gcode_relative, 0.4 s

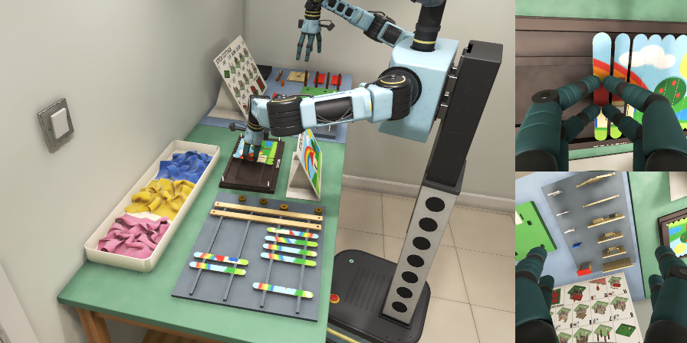R 496 -253 320, 0 0 -100, 0 100 0, 112, tips 19 -66 131, 19 66 131, -19 66 131, -19 -66 131. L 521 165 48, 17 -9 -98, 32 -94 14, 1, tips 19 9 129, 19 -8 130, -19 -8 129, -19 9 130. Base. Camera -69 1231 798, 39 -74 -56, -88 -48 2

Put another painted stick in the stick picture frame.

T1 G91 G1 X0.1 Y0.3 Z0.1
T2 G91 G1 X0.0 Y0.5 Z-0.9 A-1.2 B0.2 C0.1 S10.6
T2 M100 (thumb) 0.1 18.0 7.4
T2 M100 (index) 0.0 -27.1 13.0
T2 M100 (middle) 0.0 -26.0 12.5
T2 M100 (ring) 0.0 26.5 13.5
